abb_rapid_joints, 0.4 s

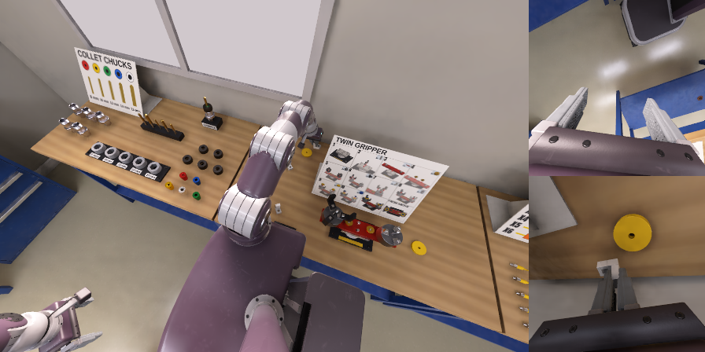R joints 95 69 22 47 -38 27 31, -54 -769 62, -31 -30 -90, 95 -13 -28, 10. L joints 1 18 36 103 0 23 56, 397 194 182, 0 0 -100, -84 54 0, 89. Torso joints 851. Base. Head -69 61. Camera -36 -65 859, 17 -46 -87, -93 -36 0
T_ROB_R: MoveAbsJ [95.1,69.1,22.2,46.7,-37.5,27.1,31.3], vmax, fine, tool0;
T_ROB_R: g_MoveTo 9.7;
T_ROB_L: MoveAbsJ [1.3,17.9,36.3,102.6,0.0,23.2,56.2], vmax, fine, tool0;
T_ROB_L: g_MoveTo 89.3;
Set_torso [851.1];
Set_base [0.0,0.0,0.0];
Set_head [-69.2,60.6];

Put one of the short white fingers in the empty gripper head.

T_ROB_R: MoveAbsJ [93.2,45.8,38.9,61.0,-40.5,26.6,61.0], vmax, fine, tool0;
T_ROB_R: g_MoveTo 0.0;
T_ROB_L: MoveAbsJ [1.4,17.9,36.3,102.6,0.1,23.2,56.0], vmax, fine, tool0;
Set_base [0.2,0.0,0.0];
